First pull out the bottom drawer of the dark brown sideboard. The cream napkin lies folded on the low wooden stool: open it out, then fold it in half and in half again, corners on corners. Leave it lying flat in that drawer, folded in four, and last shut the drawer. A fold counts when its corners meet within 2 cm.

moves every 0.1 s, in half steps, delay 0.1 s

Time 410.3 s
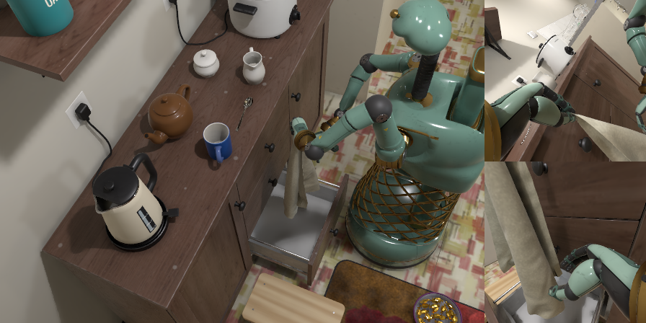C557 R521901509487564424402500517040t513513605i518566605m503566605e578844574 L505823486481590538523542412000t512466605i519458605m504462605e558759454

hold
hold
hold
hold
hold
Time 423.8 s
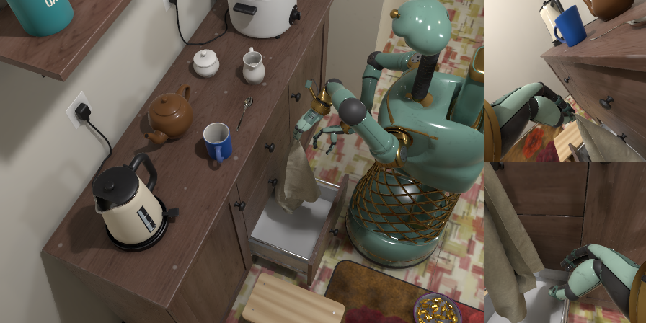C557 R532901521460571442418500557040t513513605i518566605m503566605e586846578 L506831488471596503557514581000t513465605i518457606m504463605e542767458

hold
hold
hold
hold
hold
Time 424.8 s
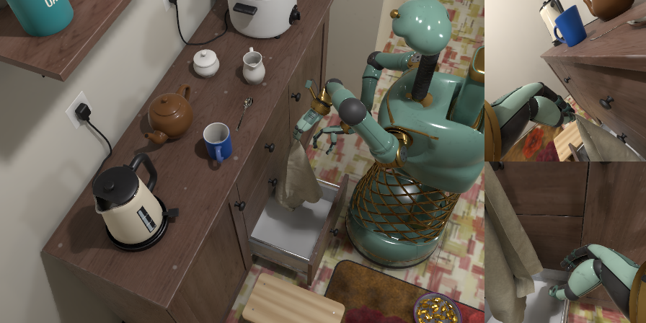C557 R532901521460571442418500557040t513513605i518566605m503566605e586846578 L506831488471596503557514581000t513465605i518457606m504463605e542767458

hold
hold
hold
hold
hold
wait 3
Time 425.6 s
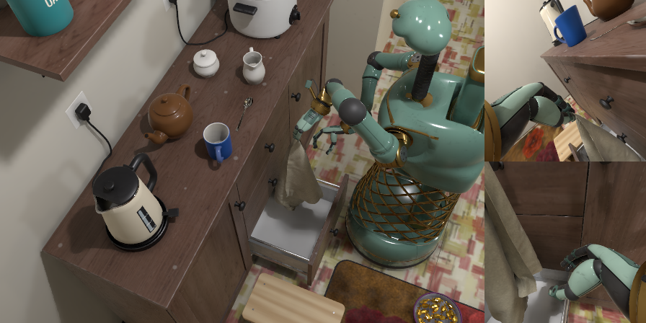C557 R532901521460571442418500557040t513513605i518566605m503566605e586846578 L506831488471596503557514581000t513465605i518457606m504463605e542767458

hold
hold
hold
R493500495500492500500t500505500i500496500m500496500
R487500490500484500500i500495500m500495500
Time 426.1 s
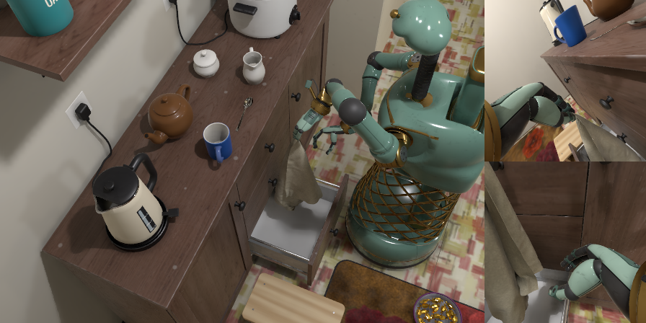C557 R532901520460571442418500557040t513513605i518566605m503566605e586846578 L507831488471596503557514581000t513465605i518457606m504463605e542767458

R480502485500474500500t500501500i500498500m500498500
R476502483501468502500t500505499i500498500m500499500
R472500481501466502500t500502500m500499500
R472500481500464500500t500504500i500498500
R475502481500464500500t500507498i500495499m500497499
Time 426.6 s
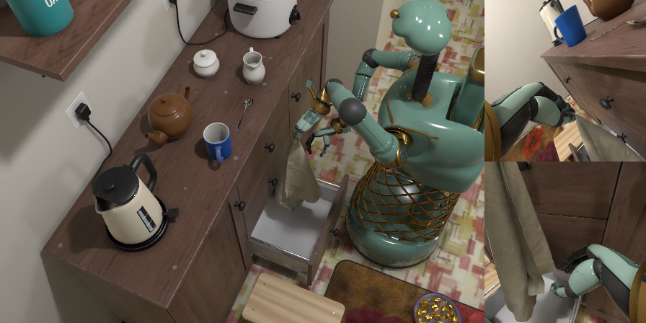C557 R525901516477571433405500533030t513519604i518561605m503561605e581842578 L506831488471596503557515581000t513465605i518457606m504463605e542767458

R478504479500466500500t500499500i500499500m500499500
R482510474500474500500i500501500
R486520470500484500500i500502501
R491528466
R496530465
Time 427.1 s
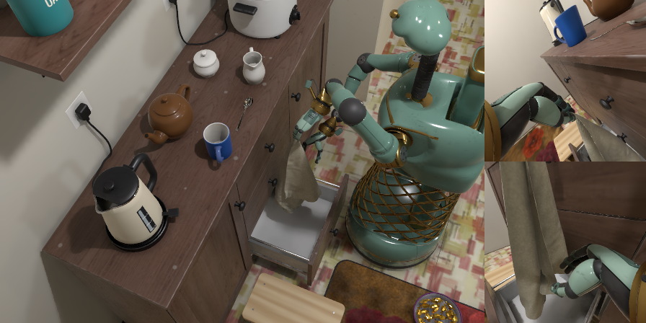C557 R521905509494571430400500509029t513519604i518560605m503560605e575842572 L506831488471596503557514581000t513465605i518457606m504463605e542767458

R499528470
R501524476
R502518480
R503514485
R501510489
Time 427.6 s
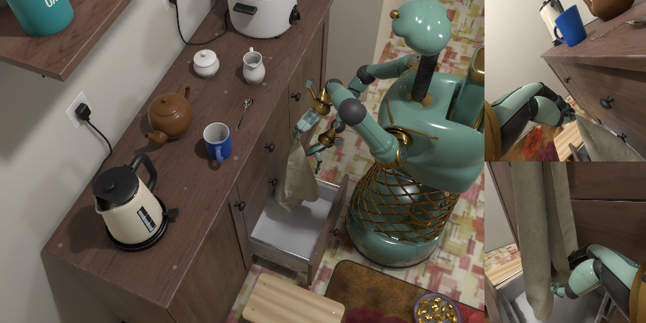C557 R520911502494571430400500509029t513518604i518560606m503560605e575849565 L506831488471596503557514581000t513465605i518457606m504463605e542767458

R499506493
R502504496
hold
hold
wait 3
R500496497t500505500i500495500m500496500
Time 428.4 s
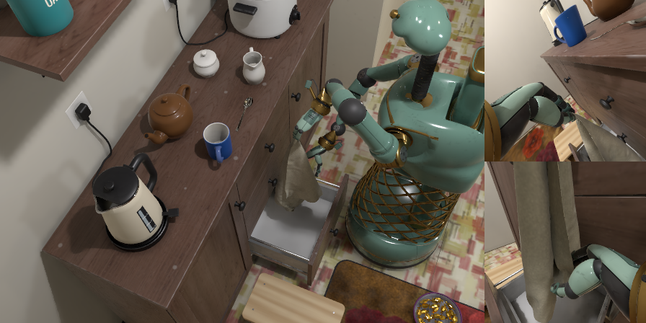C557 R520913501494571430400500509029t513518604i518560606m503560605e575851562 L506832488471596503557514581000t513465605i518457606m504463605e542767458

Ri500494500m500495500
R500494497t500505500i500494500m500495500
R499494496t500505500i500494500m500495500
Ri500494500m500495500
Rt500504500i500494500m500495500
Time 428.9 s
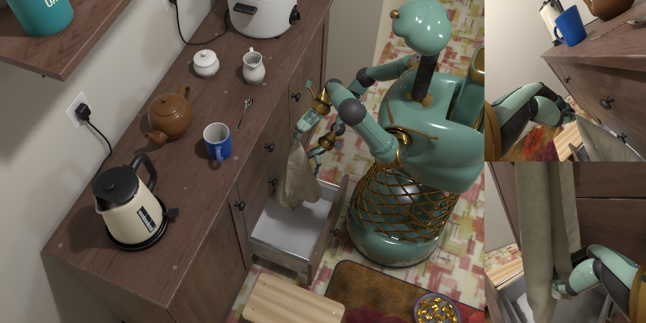C557 R520912500494571430400500509016t513525605i518553606m503554605e574850562 L506832488471596503557514581000t513465605i518457606m504463605e542767458

Rt500504500i500493500m500495500
Rt500505500i500493500m500495500
Rt500505500i500493499m500495500
Rt500505500i500492498m500495500
Rt499505500m500495500
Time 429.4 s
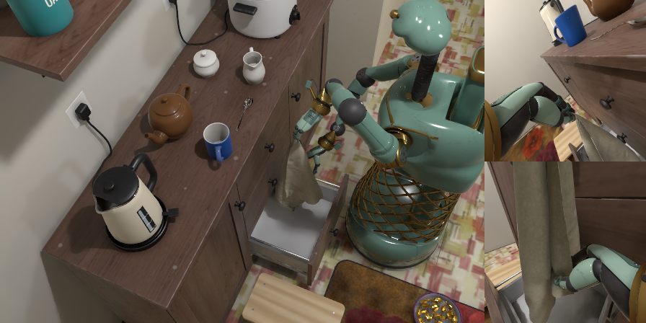C557 R520912500494571430400500509001t513531605i518543606m503546605e574850562 L506832488471596503557514581000t513465605i518457606m504463605e542767458

Rt500506500m500494500
Rt500507500m500494500
Rt500508499
Rt501509497i498494498m500497498
Rt502515495i498491496m501494497
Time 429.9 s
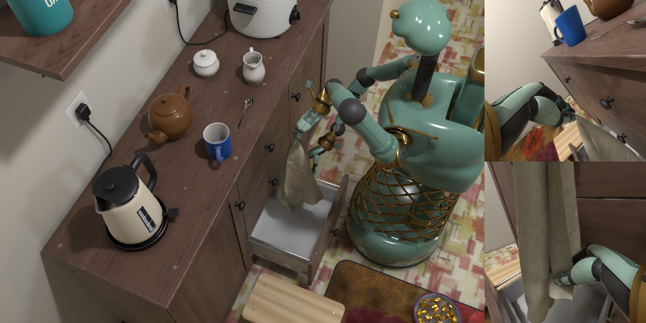C557 R520912500494571430400500509000t512532606i519542605m503541607e574850562 L506832488471596503557514581000t513465605i518457606m504463605e542767458

Rt502517495i498490496
hold
hold
hold
hold
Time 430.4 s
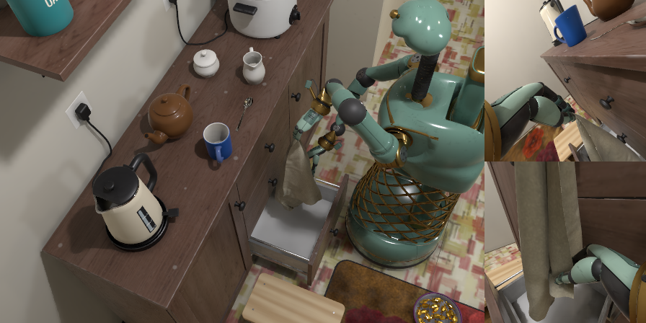C557 R520912500494571430400500509000t512533606i518542605m504541607e574850562 L506832488471596503557514581000t513465605i518457606m504463605e542767458

hold
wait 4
R505488509508500501500 L493512491497508500500
R508476517520500500500 L481524479494518499500
R511468527530500496500 L469534471490526500500
R513462536538498496500 L463542463487532500500e468524466
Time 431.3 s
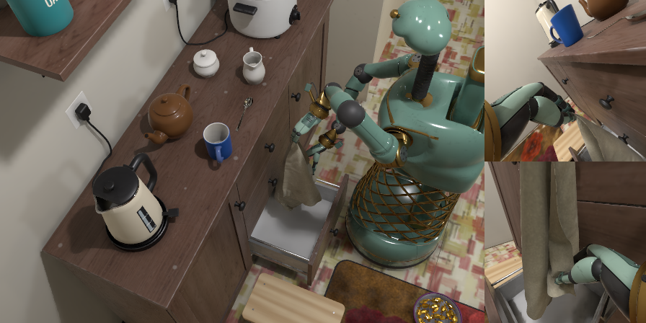C557 R520910502493576435400499509000t512533606i518542605m504541607e570844564 L504834486472596503562516577000t513465605i518457606m504463605e541768456

R514460540543498497500 L461546460487536500500
R514458537543500497500 L461546460487536500500
R510456533543498497500 L462546459487536500500
R508456527544496498500 L466544460487536500500
R508460519542492502500 L479532470490538500500
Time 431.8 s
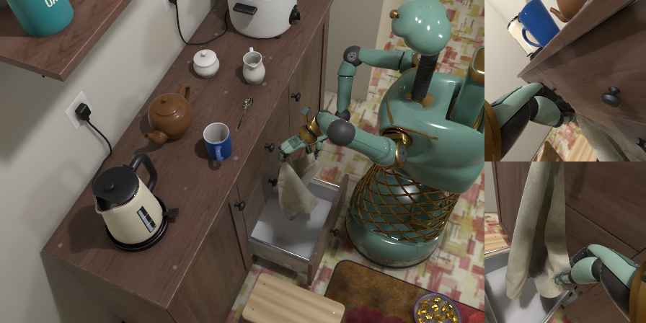C557 R523899512497594467400499508000t512533606i518542605m504541607e560818560 L493847475473596501583523551000t513466605i518457606m504462605e534774446

R507464515541488503500e493442452 L491518482492538499500
R504466512539486505500e497452454 L496508488492538499500
R503466508539486505500e500462464 L497508490491536502500
R502464506541486506500e502474473 L497508490493536501500
R502464506541486506500e502480480 L497508490492538499500
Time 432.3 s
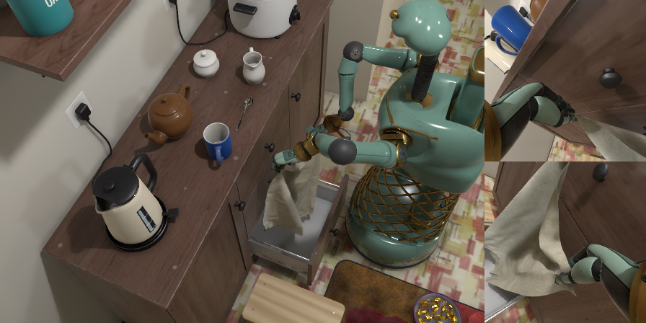C557 R524889518495600505400495497000t512534606i518542605m504541607e558802548 L489852470474597502595525517000t513466605i518457606m504462605e534778434

R502464506539486505500e502486483 L500508490492538499500
R502464506539486505500e501488489 L500508490493536501500
R502464506539486505500e500496487 L499508488493536501500
R502466506539486505500e499502488 L499508488492538499500
R502466509541486506500e498504491 L499508488492538499500
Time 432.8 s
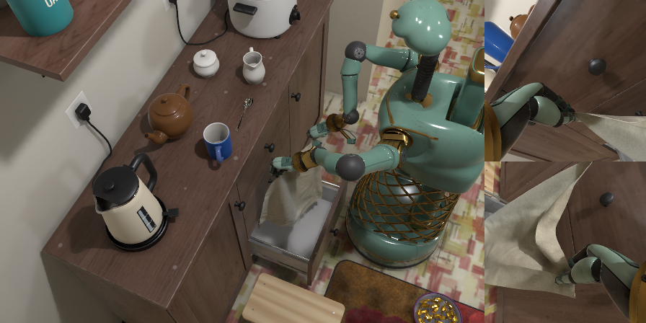C557 R524879520487591540402494481000t512534606i518542605m504540607e558798544 L488855467476597504595524481000t513465605i518458606m504462605e539781423

R502466509538486506500e498506494 L499508488492536499500
R502470506534488504500e498506494 L500508490492532499500
R502476506529490505500e497510492 L499506493494526499500
R502482506522492505500e498506494 L499504496496520501500
R502488503515494503500e499504496 L502502496497514500500
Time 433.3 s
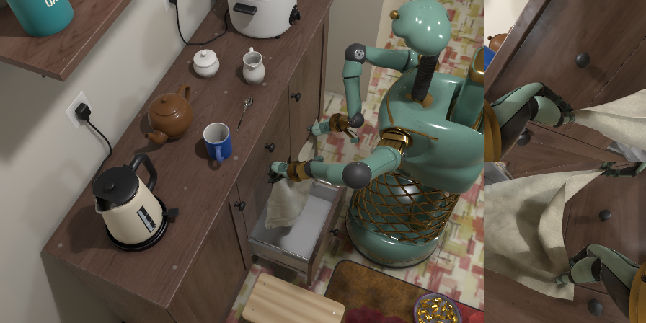C557 R524870523477572565405498469000t512534606i518542605m504540607e558799542 L488857464478597504584521450000t512465605i518458606m504462605e542783419

R501492502e499504498 L503500498497508500500
R501498502503500500500
hold
R503500500
hold
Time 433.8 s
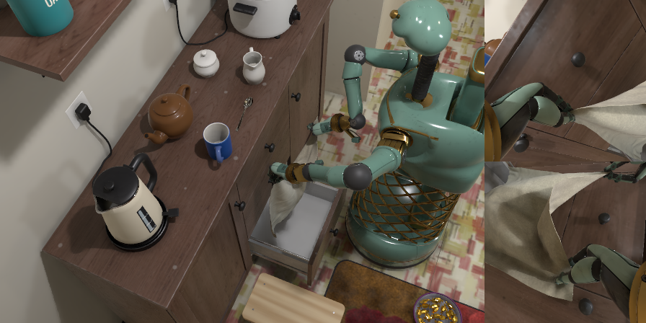C557 R523868524475567570406500466000t512534606i518542605m504540607e558799541 L488858463478598504580520444000t512465605i518458606m504462605e543783418

hold
L501498502
L502498503
hold
hold
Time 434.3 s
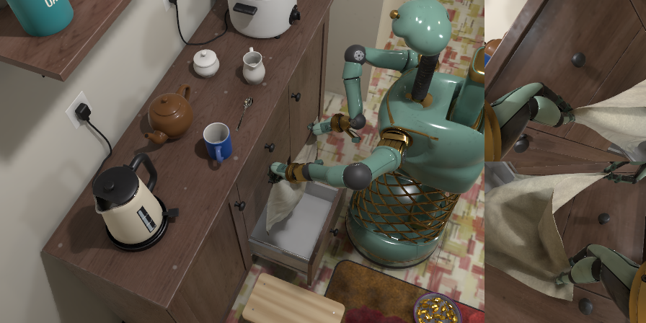C557 R524868524475567570406500466000t512534606i518542605m504540607e558799541 L487858464478598504580520444000t512465605i518458606m504462605e542783418

hold
hold
hold
hold
hold
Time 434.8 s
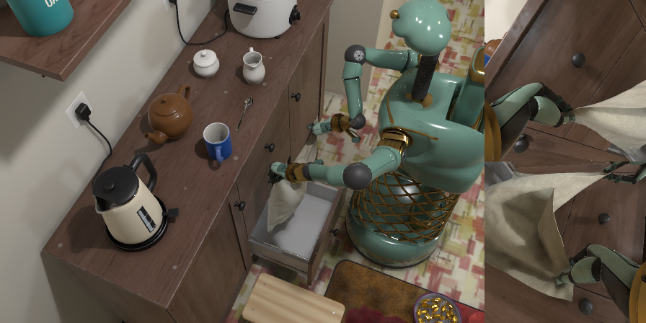C557 R524868524475567570406500466000t512534606i518542605m504540607e558799541 L488858464478598504580520444000t512465605i518458606m504462605e542783418

hold
hold
hold
hold
hold
hold
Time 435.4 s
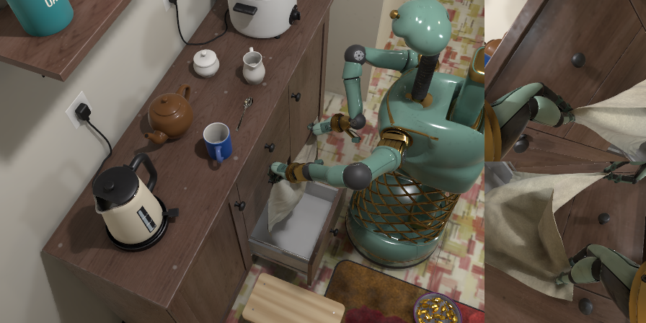C557 R524868524475567570406500466000t512534606i518542605m504540607e558799541 L488858464478598504580520444000t512465605i518458606m504462605e542783418

hold
hold
hold
hold
R503500500500498500500
R500500497502492503500e498510507 L504500505498504501500
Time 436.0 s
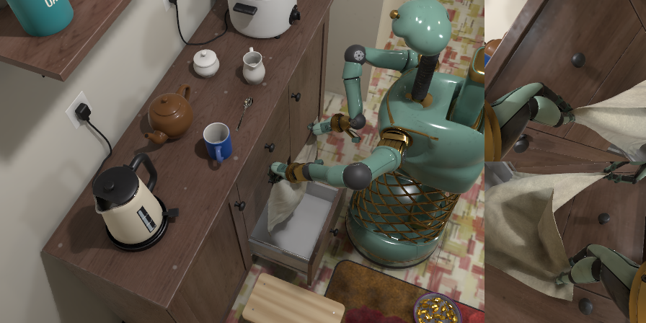C557 R524868524475567570406500466000t512534606i518542605m504540607e558799541 L488858464478598504580520444000t512465605i518458606m504462605e542783418

R498500494505484506500e497516512 L507502509498510504500
R498502491510474510500e496524514 L511504517497514505500
R497502487513466513500e495528517 L515504522495516504500
R497502487513464513500e497524515 L516506523494520505500
R496502488513462513500e499520518 L515506522494520505500
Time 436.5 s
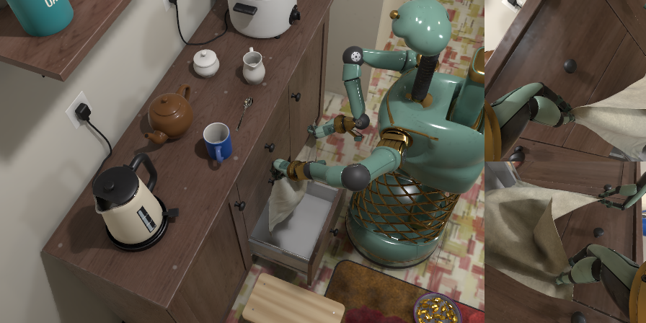C557 R522868521454559567416496446000t511534606i518541605m504540606e557804545 L490859468476597503573520434000t512465605i518458606m504462605e541784418

R494502487513462513500e500514516 L515506522494520505500
R494502487513464513500e500506510 L515506522495520507500
R496502488513464513500e501500507 L515506522495520507500
R496502488511462514500e502510516 L515506522494520505500
R496502488511462514500e501506512 L516504523494520505500
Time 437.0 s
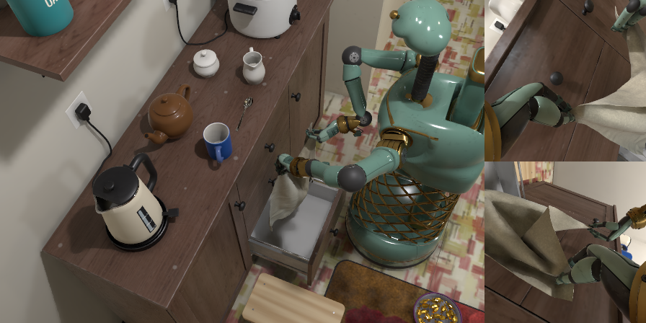C557 R519868517427544552440496420000t511534606i518541605m504540606e557807548 L493861473471596503558520421000t512465605i518458606m504462605e539786419

R496504488513464513500e501500504 L516506523494518505500
R493504485511462514500 L515506522495518507500
R491506482508462514500 L515506522495520507500
R489506476506462513500e501508507 L515506522494520505500
R486508473503460513500e502518519 L515506522494520505500
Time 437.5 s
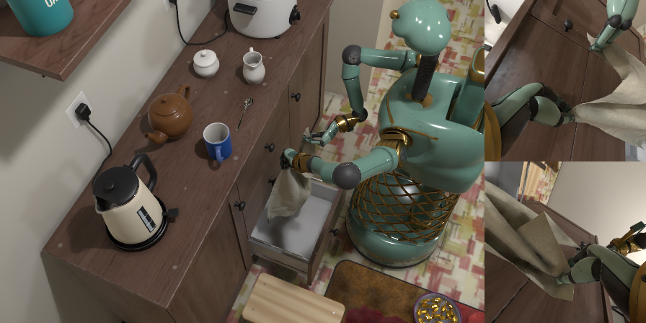C557 R516869511408529526472499404000t511534606i518541605m504540606e557807549 L496863479466594503542518411000t512465605i518458606m504462605e536787421

R485508471500460513500e501518514 L515506522494520505500
R485508471499462511500e500516503 L515506522494520505500
R487508474500466510500e499514498 L515504519497518505500
R490508477502470509500e499512498 L512502516498514504500
R492506481501476507500 L510502513497512502500
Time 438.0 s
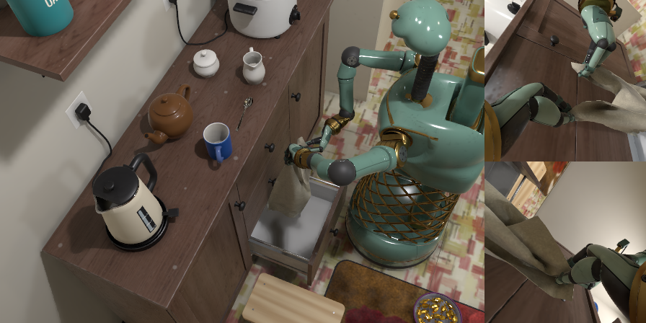C557 R511871503402518493507499400000t511533606i518541605m504540606e557812552 L499864485463593504525514404000t512465605i518458605m504461605e534787424

R494506487499482506500 L509504511497510502500
R495502491501486504500 L506502508497506502500
R498500494501490504500 L505500506498504501500
R500500497
hold
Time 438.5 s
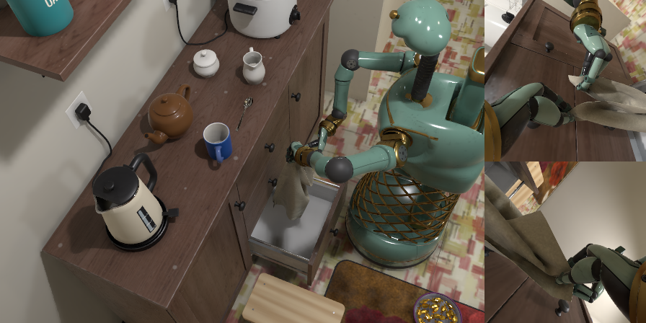C557 R510872499403514479521500402000t511533606i518541605m504540606e557814551 L501865487461592505518512402000t512465605i518458605m504461605e532787426

hold
hold
hold
hold
hold
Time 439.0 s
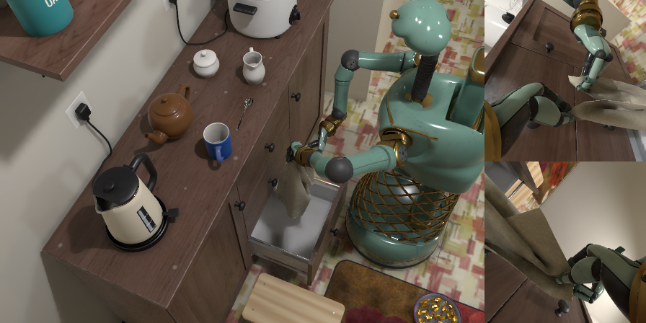C557 R510872499403514479521500402000t511533606i518541605m504540606e557814551 L501865487461592505518513402000t512465605i518458605m504461605e532787426

hold
hold
hold
hold
hold
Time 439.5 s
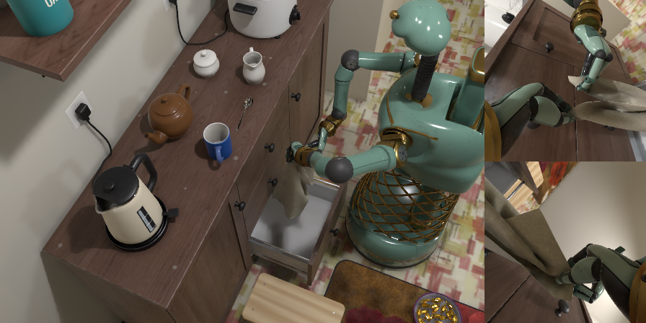C557 R510872499403514479521500402000t511533606i518541605m504540606e557814551 L501865487461592505518513402000t512465605i518458605m504461605e532787426

hold
hold
hold
hold
hold
